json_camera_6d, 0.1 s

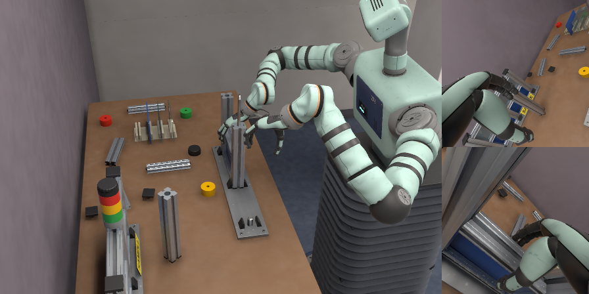R 44 -25 1767, -1 81 58, -99 5 -9, 60, tips 6 3 104, 18 76 106, 3 76 106. L 111 -1 1296, -13 79 60, 95 27 -16, 59, tips 6 -4 104, 18 -75 105, 3 -76 105. Base. Camera 1142, 0 -81 -58
{"right": {"position": [0.044, -0.025, 1.767], "rotation": [0.106, 0.578, -0.810, -0.994, 0.052, -0.093], "gripper": 0.060, "thumb": [0.006, 0.003, 0.104], "index": [0.018, 0.076, 0.106], "middle": [0.003, 0.076, 0.106]}, "left": {"position": [0.111, -0.001, 1.296], "rotation": [0.286, -0.549, 0.786, 0.949, 0.273, -0.156], "gripper": 0.059, "thumb": [0.006, -0.004, 0.104], "index": [0.018, -0.075, 0.105], "middle": [0.003, -0.076, 0.105]}, "base": [0.000, 0.000, 0.000]}

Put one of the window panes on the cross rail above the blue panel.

{"right": {"position": [0.044, -0.028, 1.765], "rotation": [0.106, 0.577, -0.810, -0.994, 0.051, -0.093], "gripper": 0.059, "thumb": [0.005, 0.004, 0.104], "index": [0.018, 0.076, 0.106], "middle": [0.003, 0.076, 0.106]}, "left": {"position": [0.111, -0.001, 1.296], "rotation": [0.287, -0.549, 0.785, 0.950, 0.272, -0.156], "gripper": 0.059, "thumb": [0.006, -0.004, 0.104], "index": [0.018, -0.076, 0.105], "middle": [0.003, -0.076, 0.105]}, "base": [0.000, 0.000, 0.000]}
